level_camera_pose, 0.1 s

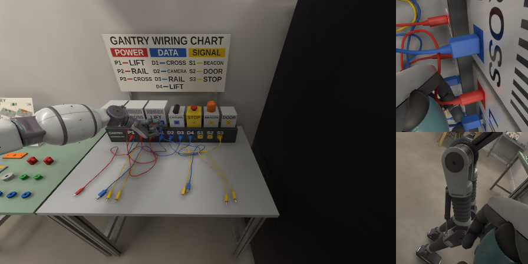R 471 594 -225, 0 100 -3, -100 0 2, 12, tips 24 36 133, 26 81 136, 8 54 93. L -211 466 676, 92 5 39, 4 -100 4, 0, tips 20 -43 134, 27 -69 137, 9 -56 79. Base. Head 0 37. Camera 606, 0 60 80, 100 0 0
R618648194500600497400500502012t500500500i500500500m500500500 L447617419592505539504400504000t500500500i500500500m500500500 B500500500 E500500

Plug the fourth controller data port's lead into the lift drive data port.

R618648194500600496400500502011t500499500i500499500 L447616423592505540504400504000t507480490i504518488 E499500
